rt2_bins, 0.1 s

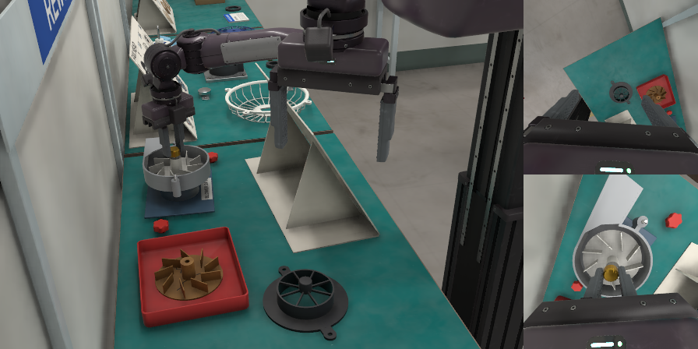R 481 -403 907, 0 0 -100, -88 -47 0, 26. L 344 237 1208, 0 0 -100, 82 -57 0, 110. Base. Camera 562 795 1514, -20 -84 -50, -97 26 -4

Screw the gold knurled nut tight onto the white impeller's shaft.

0 128 128 129 128 129 87 254 128 128 128 128 128 128 0 128 128 128
